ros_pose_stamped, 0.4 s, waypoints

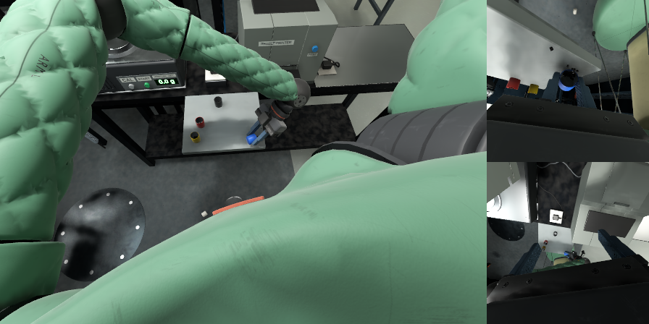R 792 -333 1243, 0 0 -100, 0 -100 0, 110. L 410 -232 770, 1 67 -74, -100 1 0, 31. Base. Head -28 66. Camera 109 -32 1370, 36 -19 -92, -47 -88 0
right_pose: {position: {x: 0.7917, y: -0.3331, z: 1.2434}, orientation: {x: -1.000, y: 0.000, z: 0.001, w: 0.000}}
right_gripper: {position: 0.1100}
left_pose: {position: {x: 0.4102, y: -0.2320, z: 0.7702}, orientation: {x: -0.658, y: 0.663, z: 0.251, w: 0.256}}
left_gripper: {position: 0.0312}
base: {forward: 0.0000, left: 0.0000, turn_left: 0.000}
head: {pan: -0.489, tilt: 1.151}

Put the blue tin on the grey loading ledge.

right_pose: {position: {x: 0.7916, y: -0.3331, z: 1.2435}, orientation: {x: -1.000, y: 0.000, z: 0.001, w: 0.000}}
left_pose: {position: {x: 0.4102, y: -0.2310, z: 0.7744}, orientation: {x: -0.670, y: 0.676, z: 0.216, w: 0.219}}
left_gripper: {position: 0.0262}
